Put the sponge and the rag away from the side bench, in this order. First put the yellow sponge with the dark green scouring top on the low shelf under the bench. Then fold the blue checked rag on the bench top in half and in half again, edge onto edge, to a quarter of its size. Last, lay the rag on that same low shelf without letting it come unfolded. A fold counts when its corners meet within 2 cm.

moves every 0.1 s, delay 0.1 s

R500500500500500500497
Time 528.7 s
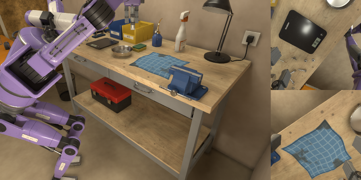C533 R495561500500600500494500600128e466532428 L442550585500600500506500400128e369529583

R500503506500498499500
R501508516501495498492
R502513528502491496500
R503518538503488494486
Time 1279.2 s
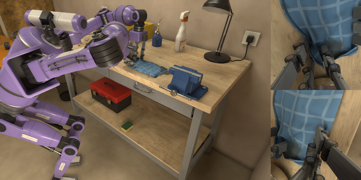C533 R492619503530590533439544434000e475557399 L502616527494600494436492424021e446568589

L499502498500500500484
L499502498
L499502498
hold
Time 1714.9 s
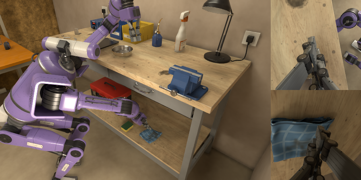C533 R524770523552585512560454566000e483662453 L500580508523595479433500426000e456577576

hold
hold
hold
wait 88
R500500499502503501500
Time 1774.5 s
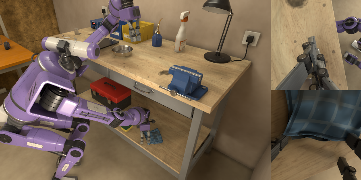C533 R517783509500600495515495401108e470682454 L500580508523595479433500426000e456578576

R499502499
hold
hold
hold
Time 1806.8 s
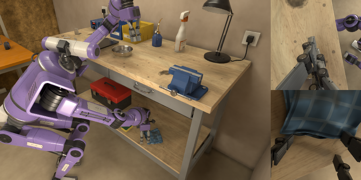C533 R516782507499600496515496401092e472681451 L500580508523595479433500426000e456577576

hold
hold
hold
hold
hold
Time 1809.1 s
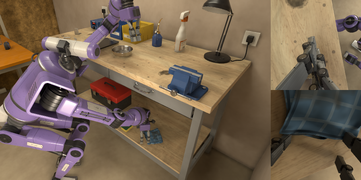C533 R516783508499600496515496401100e471681452 L500580508523595479433500426000e456577576

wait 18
R499501500
R499499500
R499496500
R499494500
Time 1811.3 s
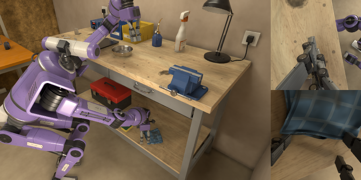C533 R516782508499600496515496401100e471681451 L500580508523595479433500426000e456577576

R499491500
R498488499
R496486499
R496487499
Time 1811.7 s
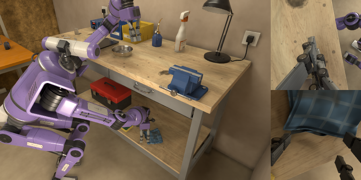C533 R516778508499600497515497401100e473681447 L500580508523595479433500426000e456577576

R496490500
R497492499
hold
R500499500
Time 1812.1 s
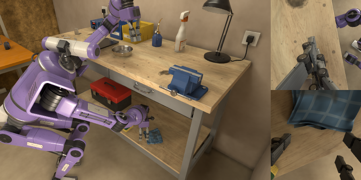C533 R514773508499600497515497401100e475680442 L500580508523595479433500426000e456577576

hold
hold
hold
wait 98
R503503499497500499500
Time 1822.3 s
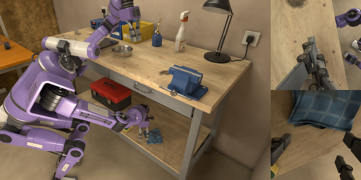C533 R514773508499600497515497401100e475679442 L500580508523595479433500426000e456577576

R506505498493500499503
R507507499490500499500
R507509498489500498500
R504508499492500498500
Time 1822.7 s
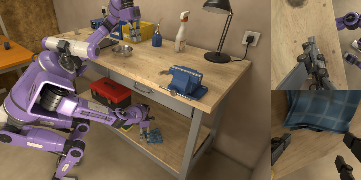C533 R516775507499599488515488402100e474678451 L500580508523595479433500426000e456577576

R502507499
R501507500
R500508500
R500506501
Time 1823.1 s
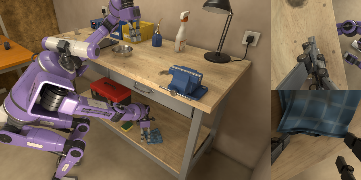C533 R517779506501598481514481403103e470678461 L500580508523595479433500426000e456577576

R500504500
R500503500501500500500
R500504499502500500500
R500503498502500500500
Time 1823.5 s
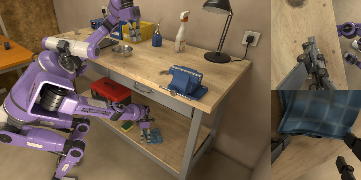C533 R517781507501598482514482403103e468678463 L500580508523595479433500426000e456577576

R500503498502500501503
R500504497503500501500
R500504496503500500500
R500504497502500500500
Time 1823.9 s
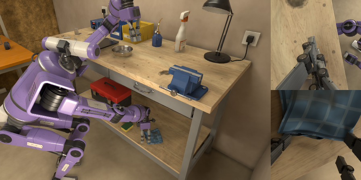C533 R517781507500599486515486402104e470679459 L500580508523595479433500426000e456577576

R499503499501500501500
R500503497501501501500
R500504496502501500500
R500504497502500500500
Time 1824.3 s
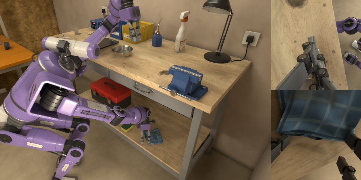C533 R517782506500599490515490402107e471680455 L500580508523595479433500426000e456577576

R499503498501500501505
R499504497501500501500
R500505496501500500500
R499505497501500500500
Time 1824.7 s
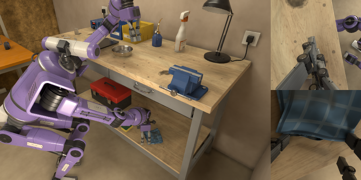C533 R518783506499600494515494401107e471681452 L500580508523595479433500426000e456577576

R499505497501500501500
R499503498501500501500
hold
R500502499
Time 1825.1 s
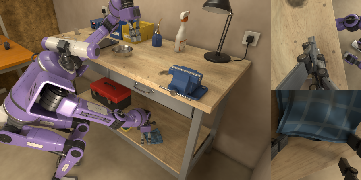C533 R518784505499600496515496401113e472682450 L500580508523595479433500426000e456578576

hold
hold
hold
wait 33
R499500499
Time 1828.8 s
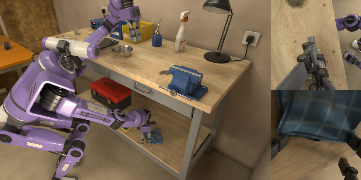C533 R518784505499600496515496401113e472682450 L500580508523595479433500426000e456577576

R499499499
R500497499
R499493500
R498490500501500500500
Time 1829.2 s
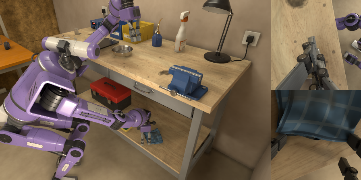C533 R517783504499600496515496401113e472681449 L500580508523595479433500426000e456578576

R497488499
R496487498
R496487500
R497489500
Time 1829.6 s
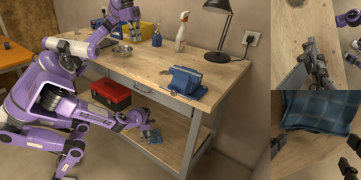C533 R516777504499600497515497401113e474681442 L500580508523595479433500426000e456577576

R497492499
R498496500
hold
hold
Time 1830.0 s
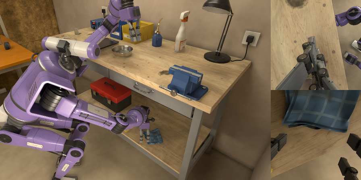C533 R515774504499600497515497401113e476680439 L500580508523595479433500426000e456577576

hold
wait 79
R498497500502504499500 L500500500500500500540
R496493500505507497500 L500500500500500500540
R495490499508510495500 L500500500500500500540
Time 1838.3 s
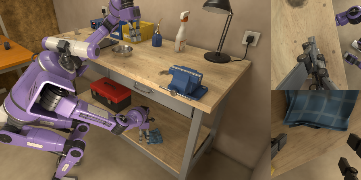C533 R514773504500600499511499401113e476680438 L500580508523595479433500426000e456577576

R493488499510513494500 L500500500500500500540
R492487497510514494500 L500500500500500500540
R489487496510514495500 L500500500500500500540
R487487494511514496500 L500500500500500500540
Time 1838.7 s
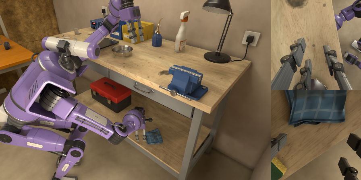C533 R511768503511599512492513401113e475682423 L500580508523595479433500426045e456578576

R484488491511514496496 L500500500500500500540
R480489487511514497500 L500500500500500500538
R476489484512514498494
R474489482512514499500
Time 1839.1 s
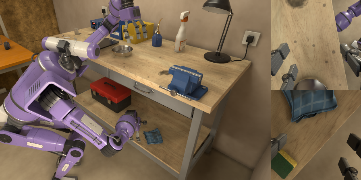C533 R503762499520595525472530409113e469686406 L500580508523595479433500426102e456578576

R473490481512514499500
R473490481512514499494
R474491481511513499496
R479492484509511499500e471506472
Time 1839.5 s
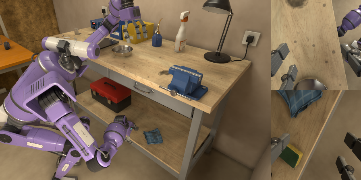C533 R491757490528588537455546424103e455691388 L500580508523595479433500426102e456578576

R484494489507508500500
R491498494504504500500 L500500500
hold
hold
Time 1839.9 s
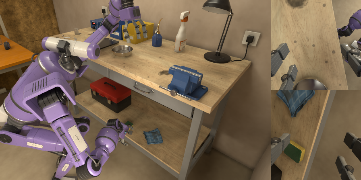C533 R486755486533585542448553433103e445693379 L500580508523595479433500426102e456578576

hold
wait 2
R500501501 L500500500
hold
hold
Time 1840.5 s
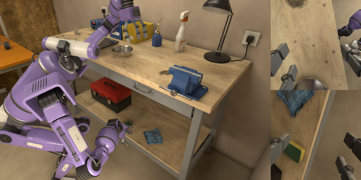C533 R486755486533585542448553433103e445693379 L500580508523595479433500426102e456578576

hold
hold
hold
hold
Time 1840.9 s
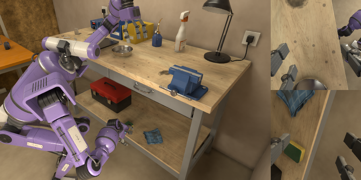C533 R486755486533585542448553433103e445693379 L500580508523595479433500426102e456578576

hold
hold
hold
hold
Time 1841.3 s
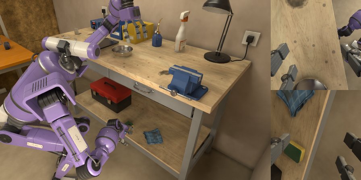C533 R486755486533585542448553433103e445693379 L500580508523595479433500426102e456578576

done
